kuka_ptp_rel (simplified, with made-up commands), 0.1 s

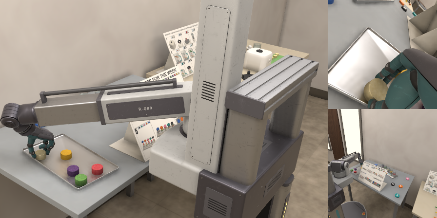R joints -33 79 202 -27 -104 132, 608 250 27, 0 0 -100, -17 -98 0, 35, tips 15 14 122, 24 64 123, 6 64 123, -8 31 75, -17 31 66. Torso joints 711. Base. Camera -549 1120 914, 51 -74 -44, -80 -59 6

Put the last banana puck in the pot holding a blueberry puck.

PTP_REL {A1 -0.02, A2 0.24, A3 -0.9, A4 -0.02, A5 -0.22, A6 -0.09}
GRIP(19.6)
SET_ring({ring_x 0.0, ring_y -0.2, ring_z -0.9})
SET_little({little_x 0.0, little_y -0.4, little_z -1.4})
